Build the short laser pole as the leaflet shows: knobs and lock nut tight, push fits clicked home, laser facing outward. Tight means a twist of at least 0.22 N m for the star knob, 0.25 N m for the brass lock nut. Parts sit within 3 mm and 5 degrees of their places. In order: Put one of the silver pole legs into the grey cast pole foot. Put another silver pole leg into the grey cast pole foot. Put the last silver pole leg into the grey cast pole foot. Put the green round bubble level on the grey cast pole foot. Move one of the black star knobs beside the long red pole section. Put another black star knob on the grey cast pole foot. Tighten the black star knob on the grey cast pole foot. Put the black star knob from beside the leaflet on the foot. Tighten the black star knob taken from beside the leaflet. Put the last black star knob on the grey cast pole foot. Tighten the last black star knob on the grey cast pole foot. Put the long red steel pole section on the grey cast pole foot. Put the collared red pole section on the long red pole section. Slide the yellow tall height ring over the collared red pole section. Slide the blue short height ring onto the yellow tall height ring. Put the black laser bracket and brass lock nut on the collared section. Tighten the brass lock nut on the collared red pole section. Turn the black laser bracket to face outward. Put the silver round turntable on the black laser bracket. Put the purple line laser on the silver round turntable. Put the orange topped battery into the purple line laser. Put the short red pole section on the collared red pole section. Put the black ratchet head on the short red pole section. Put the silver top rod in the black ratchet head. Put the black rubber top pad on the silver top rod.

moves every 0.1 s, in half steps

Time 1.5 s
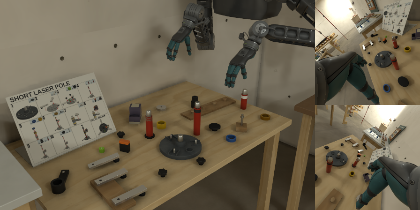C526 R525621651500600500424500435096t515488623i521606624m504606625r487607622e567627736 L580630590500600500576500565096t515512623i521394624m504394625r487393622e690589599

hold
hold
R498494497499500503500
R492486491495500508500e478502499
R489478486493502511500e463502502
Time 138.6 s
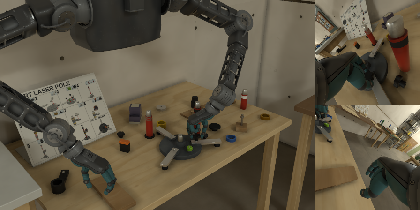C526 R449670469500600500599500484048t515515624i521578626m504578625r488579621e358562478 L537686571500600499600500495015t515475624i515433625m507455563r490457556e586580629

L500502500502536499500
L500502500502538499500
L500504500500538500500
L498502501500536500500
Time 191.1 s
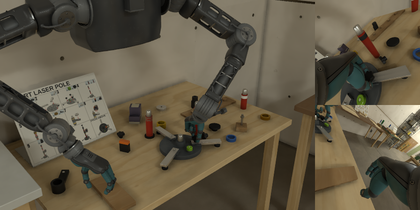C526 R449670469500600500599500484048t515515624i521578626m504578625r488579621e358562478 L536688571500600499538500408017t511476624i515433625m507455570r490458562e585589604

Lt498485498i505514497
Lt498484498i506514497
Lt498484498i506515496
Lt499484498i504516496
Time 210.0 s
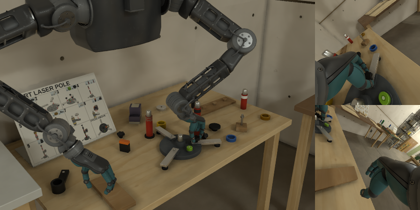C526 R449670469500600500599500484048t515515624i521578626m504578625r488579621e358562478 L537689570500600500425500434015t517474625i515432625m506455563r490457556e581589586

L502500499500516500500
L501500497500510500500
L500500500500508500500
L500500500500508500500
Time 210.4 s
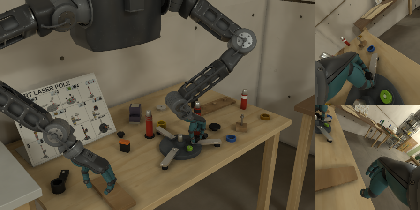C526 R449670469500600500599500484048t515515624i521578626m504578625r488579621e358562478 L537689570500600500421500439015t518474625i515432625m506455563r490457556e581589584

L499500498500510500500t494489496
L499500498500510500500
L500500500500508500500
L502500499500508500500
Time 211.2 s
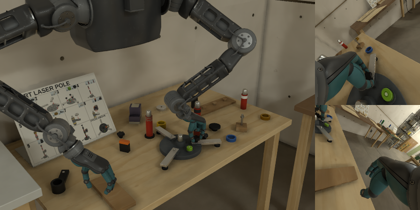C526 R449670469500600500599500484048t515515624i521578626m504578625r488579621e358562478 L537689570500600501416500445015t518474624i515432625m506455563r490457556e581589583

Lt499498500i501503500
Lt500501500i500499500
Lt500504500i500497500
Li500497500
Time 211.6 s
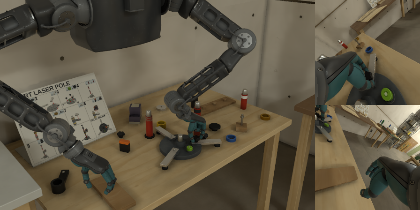C526 R449670469500600500599500484048t515515624i521578626m504578625r488579621e358562478 L537689570500600501416500445020t518477624i514429626m506455563r490457556e580589583

hold
L501500502
Lt499501500m500501505r500502504
Lt498501500m500500506r500503506
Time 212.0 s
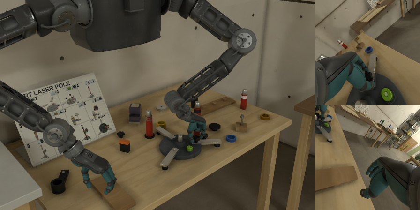C526 R449670469500600500599500484048t515515624i521578626m504578625r488579621e358562478 L537689570500600501416500446022t517478624i515427626m506456566r490458558e581589583

Lm500500506r500503507
Lm500500506r500501505
Lm500500502r500500504
Lt499501501m500500502
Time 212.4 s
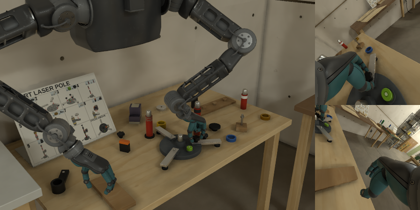C526 R449670469500600500599500484048t515515624i521578626m504578625r488579621e358562478 L537689570500600501416500446022t516479624i515427626m506456571r490460565e581589583

Lm500500502
hold
Lm500500502
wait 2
L500500500500494500500
L499500498500472500500
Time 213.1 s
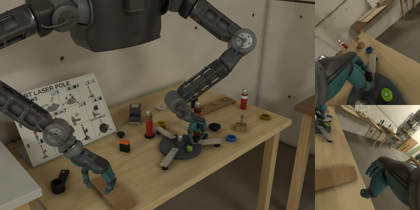C526 R449670469500600500599500484048t515515624i521578626m504578625r488579621e358562478 L537689570500600501417500444023t515480625i515427626m507456574r490460566e581589583

L497500499500450500500
L497500499500440500500
L497500499500440500500
L499500498500440500500
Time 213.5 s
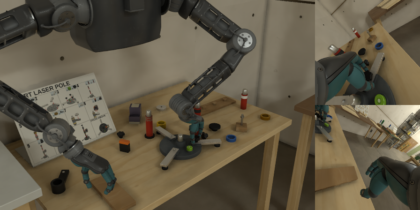C526 R449670469500600500599500484048t515515624i521578626m504578625r488579621e358562478 L537689570500600500447500415023t515480625i515427626m507456574r490460566e581590589

L499500498500440500500
L499500498498440501500
L499500498499440503500
L497500499501440502500
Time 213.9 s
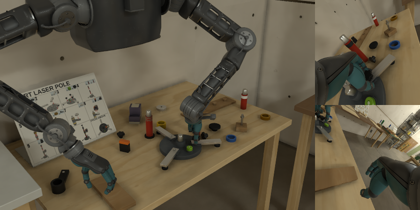C526 R449670469500600500599500484048t515515624i521578626m504578625r488579621e358562478 L537689570499600500490500401024t515480625i515425626m506456574r490460566e582591596

L497500499500440500500i501502499
L500500500500440500500
L501500502500440500500
L500500500498440501500
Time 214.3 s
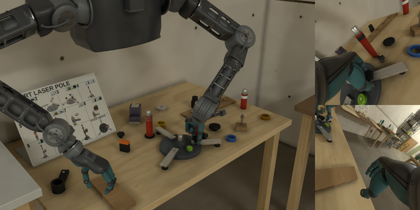C526 R449670469500600500599500484048t515515624i521578626m504578625r488579621e358562478 L536689570500600500535500406023t515480625i516427625m506456574r490460566e583591604

L500500500498440501500
L501500502500440500500
L500500500500440500500i499500500
L498500501498440501500
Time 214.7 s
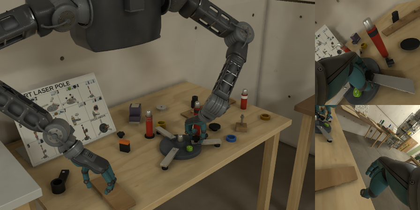C526 R449670469500600500599500484048t515515624i521578626m504578625r488579621e358562478 L536689570500600500573500432023t515480625i515427625m506456574r490460566e584589614

L500500500498444501500
L501500502500468500500
L500500500500490500500
L500500496
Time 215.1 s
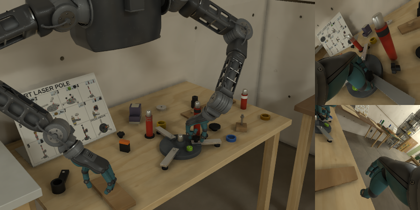C526 R449670469500600500599500484048t515515624i521578626m504578625r488579621e358562478 L536689570500600500589500453023t515480625i515427625m506456574r490460566e584587620

hold
hold
hold
hold
Lt500493499i500504500
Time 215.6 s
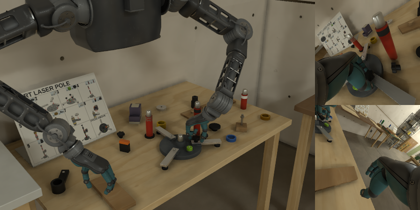C526 R449670469500600500599500484048t515515624i521578626m504578625r488579621e358562478 L536689570500600499588500453023t515480625i515427625m506456574r490460566e584587620

hold
Li500504500
Lt500501500i500504500
Lt500497499i501503499
Lt500492498i501507498m500500498r500500498
Lt501486497i502511497m500500497r500500497
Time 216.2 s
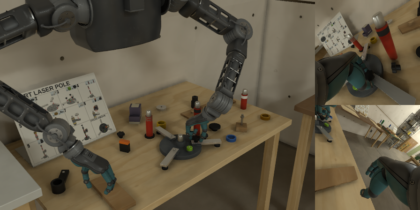C526 R449670469500600500599500484048t515515624i521578626m504578625r488579621e358562478 L536689570500600499588500453017t515476624i515431625m507456574r490460565e584587620

Lm500500497r500500497
Lm500500497r500500497
Lm500500497r500500497
Lm500500497r500500497
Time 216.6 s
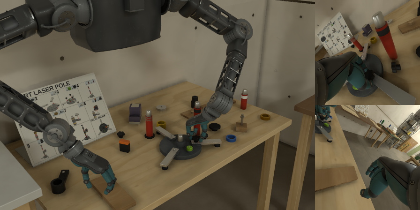C526 R449670469500600500599500484048t515515624i521578626m504578625r488579621e358562478 L536689569500600499588500453016t515475624i516431625m507456570r490460561e584587620

Lm500500497r500499497
hold
Lm500500497r500499497
hold
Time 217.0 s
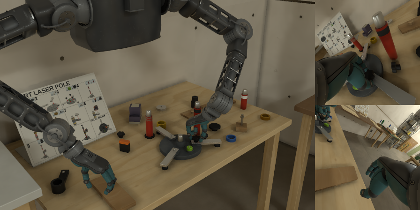C526 R449670469500600500599500484048t515515624i521578626m504578625r488579621e358562478 L536689569500600499588500453016t515475624i516431625m507456566r490459558e584587620

Lm500500497r500499498
hold
hold
Lm500499499r500499500
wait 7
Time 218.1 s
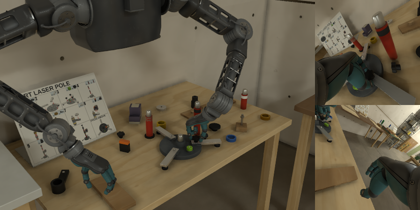C526 R449670469500600500599500484048t515515624i521578626m504578625r488579621e358562478 L536689569500600499588500453017t515475624i516431625m507455563r490457556e584587620

L498500501500506500500
L498500501500528500500
L498500501500550500500
L500500500500560500500
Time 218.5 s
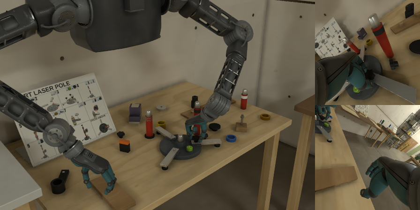C526 R449670469500600500599500484048t515515624i521578626m504578625r488579621e358562478 L536689569499600499578500437014t515473624i515432625m507455563r490457556e584589616

L504500502502560499500i501512498
L506500501502560499500
L506500501502560499500i502511498
L505500504501562497500t499493498
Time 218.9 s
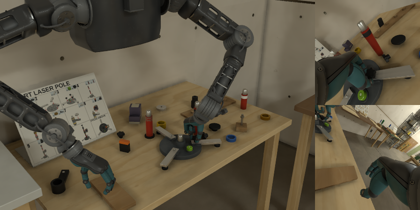C526 R448670469500600500599500484048t515515624i521578626m504578625r488579621e358562478 L534689568498600499542500409011t517470623i515432625m507455563r490457556e583592606

L506500506501562497500
L508500505501558497500t500490498i502512497
L510498501500542496500
L510498501500528496500i502509498
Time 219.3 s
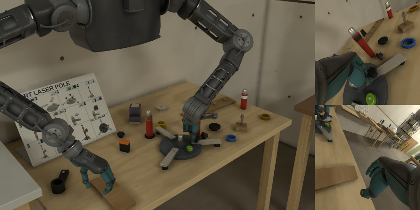C526 R448670469500600500599500484048t515515624i521578626m504578625r488579621e358562478 L532689569498600500504500400002t515463622i515437624m507455563r490457556e581593599

L509498499499522498500t501495499i502510498
L509498499499520498500
L506498499501520497500t501494498i502509497
L506498499501520497500i501510497
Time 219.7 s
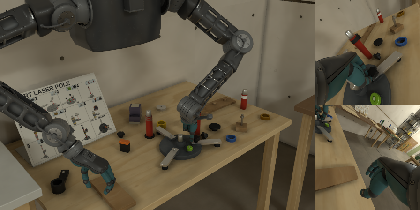C526 R448670469500600500599500484048t515515624i521578626m504578625r488579621e358562478 L531689570499600501488500401000t516462622i516440624m507455563r490457556e580594596

L506498499499520498500
L503498498499520498500
L505498497499518498500t500495499
L507498496499512498500i501507498
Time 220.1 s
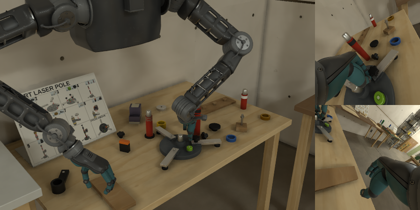C526 R448670469500600500599500484048t515515624i521578626m504578625r488579621e358562478 L531689571499600501474501404000t516458621i516443624m507455563r490457556e579595594

hold
Lt501497500i501507498
hold
Le493516526
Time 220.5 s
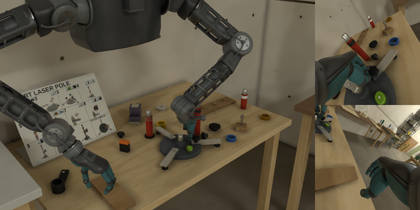C526 R448670469500600500599500484048t515515624i521578626m504578625r488579621e358562478 L531689571499600501472501404000t516456621i516443624m507455563r490457556e579595594

Lt500505501i500500499m500500502r500501502
Lt499516503i499490501m500501504r500503506
Lt500522503i499483502m500501510r500502506
Lt500518502i499484502m500501506r500501506
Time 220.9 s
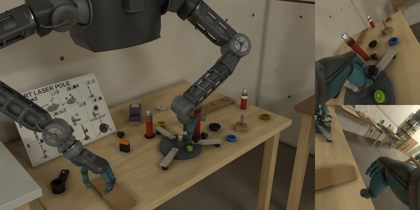C526 R448670469500600500599500484048t515515624i521578626m504578625r488579621e358562478 L531689570499600501472500404014t515473624i515432625m507457570r490459562e578597597

L507500500i500486501r500500505
Li500495500m499500502
Li500501500m499500504
Lm500500503
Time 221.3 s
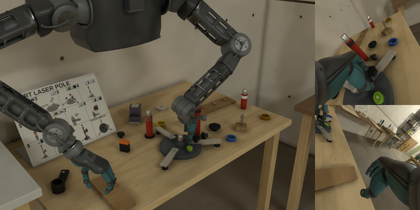C526 R449670469500600500599500484048t515515624i521578626m504578625r488579621e358562478 L532689570500600500472500404024t515480625i515425626m506457573r490459566e578597597

hold
hold
hold
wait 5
L502500499500494500500t500504500i500496500
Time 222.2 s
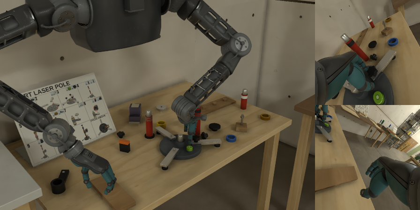C526 R449670469500600500599500484048t515515624i521578626m504578625r488579621e358562478 L532689570500600500472500404023t515480625i515427626m506457574r490459566e578597597

L504500500500486500500
L507500500500478500500t500504500
L508500502500474500500
L508498502500472500500
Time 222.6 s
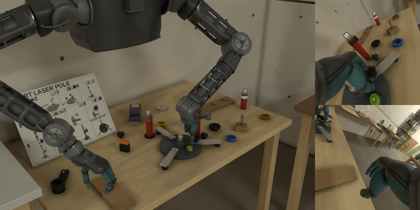C526 R449670469500600500599500484048t515515624i521578626m504578625r488579621e358562478 L533689570500600500486500401029t515484625i515423626m506457574r490459566e579596599

L507498503500472500500
L507498500500472500500
L509498499500472500500
L509498499500472500500
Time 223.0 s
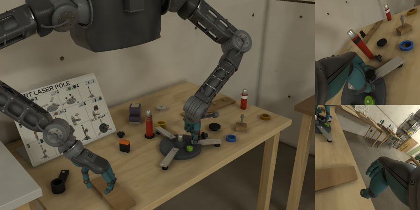C526 R449670469500600500599500484048t515515624i521578626m504578625r488579621e358562478 L534688570500600500508500400030t515484625i515423626m506457574r490459566e580595603

L508500502500474500500
L506500501500474500500
L506500501500472500500
L507500500498478501500
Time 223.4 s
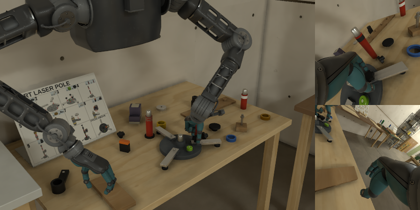C526 R449670469500600500599500484048t515515624i521578626m504578625r488579621e358562478 L536688570500600500528500404030t515484625i515423626m506457574r490459566e581594608

L504500500498486501500
L501500502500492500500
hold
hold
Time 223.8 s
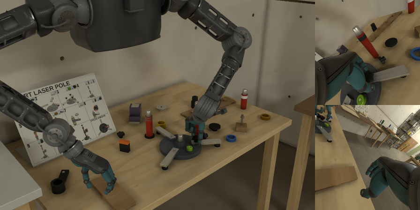C526 R449670469500600500599500484048t515515624i521578626m504578625r488579621e358562478 L537688571500600500535500406030t515484625i515423626m506457574r490459566e581594609

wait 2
Lt500493500i500505500
hold
Li500506500
Lt500495500i500506500
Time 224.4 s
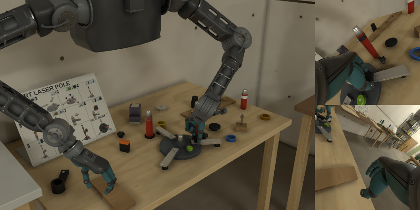C526 R449670469500600500599500484048t515515624i521578626m504578625r488579621e358562478 L537688571500600500535500406020t515478625i515428626m506457574r490459566e581594609

Lt500495500i500506500
Li500506500
Lt500499499i500502499
Lt500492498i501509498m500500499r500500499
Lt501484496i502516495m500500497r500500497
Lt502479494i503521493
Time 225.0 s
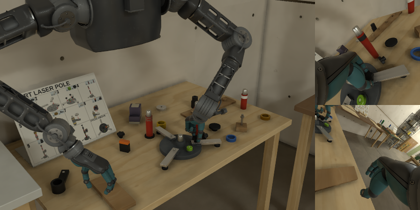C526 R449670469500600500599500484048t515515624i521578626m504578625r488579621e358562478 L536688571500600500535500406015t515474624i515432625m507457573r490459565e581594609

Lt502480494m500500497r500500497
Li503520494m500500497r500500497
Lm500500497
Lm500500497r500500497
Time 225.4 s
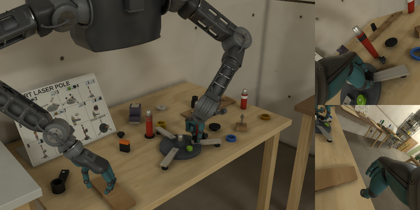C526 R449670469500600500599500484048t515515624i521578626m504578625r488579621e358562478 L536688571500600500535500406014t515473624i515433625m507457568r490459561e581594609

hold
L502498499500504500500m500500497r500499497
L500500500500512500500
L500500500500518500500m500500497r500499498
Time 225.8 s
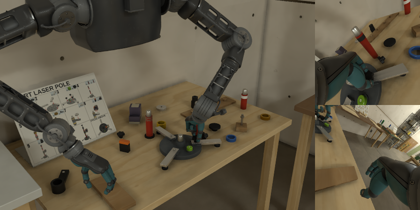C526 R449670469500600500599500484048t515515624i521578626m504578625r488579621e358562478 L536688570500600500530500404014t516473624i515432625m507456565r490458557e581594609

L502498499500520500500
L502498499500518500500
L502500499500518500500t498481494m500499499r500499499
L502500499499520498500
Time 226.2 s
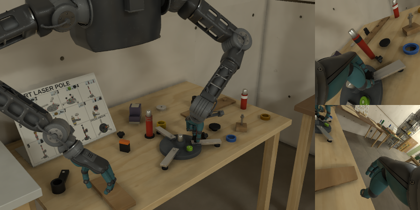C526 R449670469500600500599500484048t515515624i521578626m504578625r488579621e358562478 L536688570499600500516500401014t519473624i515432625m507456563r490458556e581594606

L502500499499520498500
L502500499500516500500
L503500501500512500500t495482495
L504500500500508500500t493482495
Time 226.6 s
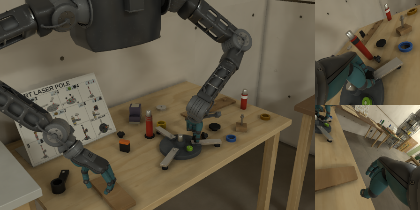C526 R448670469500600500599500484048t515515624i521578626m504578625r488579621e358562478 L536688570499600500506500400014t521473624i515432625m507455563r490457556e581595604

L504500500500508500500
L504500500499508498500
L502500499500498500500t491482494i504522493
hold
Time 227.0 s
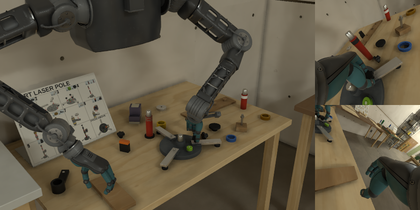C526 R449670469500600500599500484048t515515624i521578626m504578625r488579621e358562478 L536688570499600500506500400014t520473624i515432625m507455563r490457556e581595604

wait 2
Lt490482494
Lt494490497i502513497
Lt499499500i500501500
Lt500502500i500498500
Lt500504500i500496500
Lt499509500i501492500m500501502r500501502
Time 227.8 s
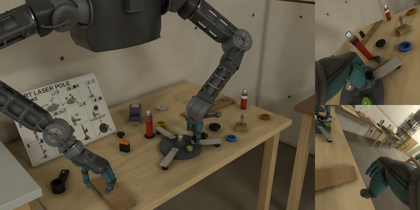C526 R449670469500600500599500484048t515515624i521578626m504578625r488579621e358562478 L536688570499600500506500400018t520475624i514429626m507455563r490457556e581595604

Lt497510500i501491499m500501506r500501505
Lt496507500i500495499r500503506
Li500499500m500500506r500502506
Lt498501500m500500506r500501505
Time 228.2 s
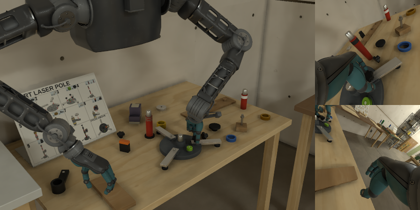C526 R449670469500600500599500484048t515515624i521578626m504578625r488579621e358562478 L536688570499600500505500400030t517484624i515421625m507457569r490460562e581595604

hold
Lt499500500
Lr500500501
hold
L498488501
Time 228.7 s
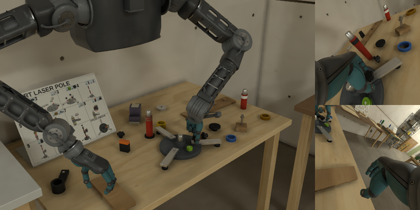C526 R449670469500600500599500484048t515515624i521578626m504578625r488579621e358562478 L536688570499600500505500400030t515484624i515422626m507457574r490460566e581595604

L497466499499498498500
L488448496501490497500
L470438493502478499500
L453444489500470500500
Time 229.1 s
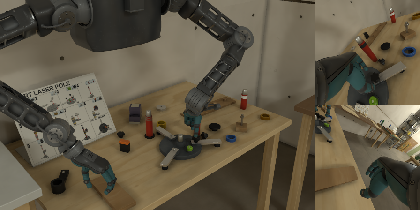C526 R449670469500600500599500484048t515515624i521578626m504578625r488579621e358562478 L533678569500600500514500401030t515484624i515422626m507457574r490460566e582592606

L448464488500466500500
L447480486500464500500
L444484485500462500500
L442486487500462500500
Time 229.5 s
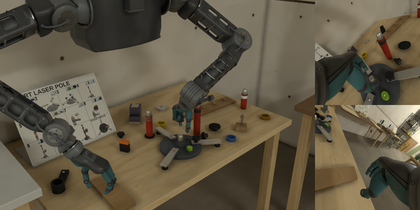C526 R449670469500600500599500484048t515515624i521578626m504578625r488579621e358562478 L521672566501600500540500408030t515484624i515422626m507457574r490460566e581595606

L442486487501464502500
L443488488501464502500
L444488490500462500500
L444490497498462501500
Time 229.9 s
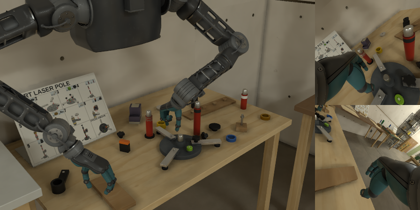C526 R449670469500600500599500484048t515515624i521578626m504578625r488579621e358562478 L509669564501600501564500423030t515484624i515422626m507457574r490460566e577599606

L445494506498464501500
L447498514500464500500
L447502521500462500500
L447506524498462501500
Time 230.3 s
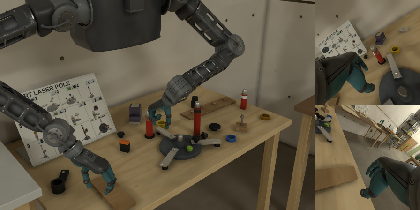C526 R449670469500600500599500484048t515515624i521578626m504578625r488579621e358562478 L497668566501600500583500444030t515484624i515422626m507457574r490460566e574602612

L448506526498464501500
L449506525500464500500
L449506525500462500500
L448504523498462501500
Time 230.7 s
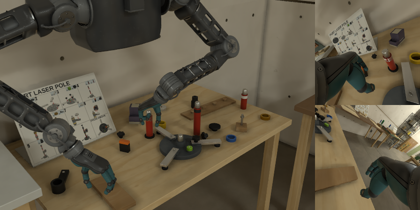C526 R449670469500600500599500484048t515515624i521578626m504578625r488579621e358562478 L485670572501600501595499469030t515484624i515422626m507457574r490460566e571604620

L449504525498464501500
L452506525500464500500
L450506526500464500500
L448506526498464501500
